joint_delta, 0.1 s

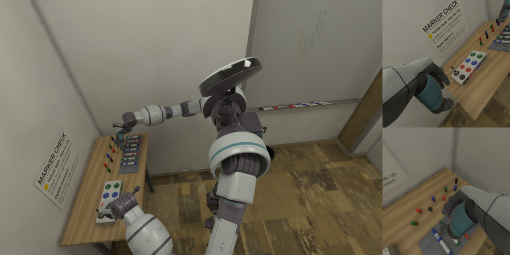R joints 34 45 -27 101 37 -81 97, 706 -336 941, 18 52 -84, 50 -78 -38, 30, tips 21 33 154, 34 83 155, 9 83 154. L joints 36 53 -31 124 47 -77 28, 581 227 1044, 0 0 -100, -94 34 0, 40, tips 21 -28 153, 34 -88 154, 9 -88 154. Torso joints 567. Base. Camera 189 689 2056, -1 -72 -69, -100 6 -5

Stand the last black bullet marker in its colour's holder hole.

R531508477486466421523501t500500500i500500500m500500500 L501500500500500500500501t500500500i500501500m500501500 B500500500
